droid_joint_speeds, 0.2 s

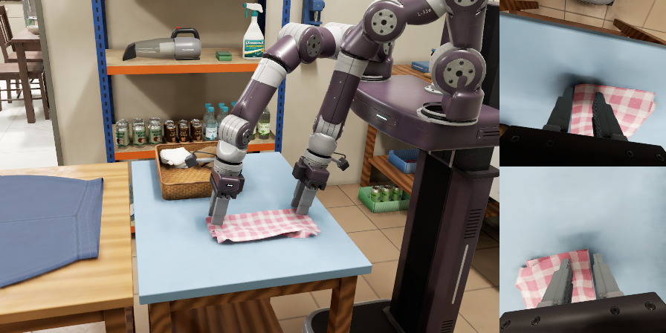R joints -29 86 -12 65 -12 31 -141, 567 62 821, 21 -1 -98, 0 -100 0, 33. L joints -30 6 96 65 -87 7 115, 345 58 821, 26 0 -97, 1 100 0, 31. Torso joints 779. Base. Camera 756 1064 1398, -24 -89 -40, -97 25 3

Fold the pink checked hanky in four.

[0.00, 0.00, 0.00, 0.01, 0.00, -0.01, 0.01, 0.65, 0.00, 0.07, -0.02, -0.01, -0.28, 0.00, 0.28, 0.67, 0.000, 0.000, 0.000, 0.00]
